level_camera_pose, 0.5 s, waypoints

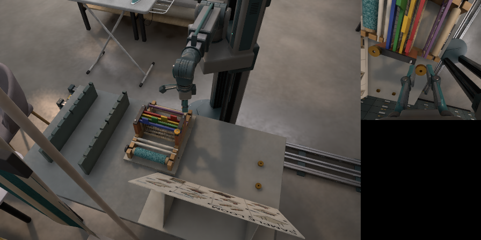R 13 905 738, 1 100 0, -9 0 100, 25. Base. Camera 1109, -1 81 59, 100 1 0
R503726434501600500491500600025 B500500500

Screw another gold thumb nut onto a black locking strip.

R465725441500600500441500581000
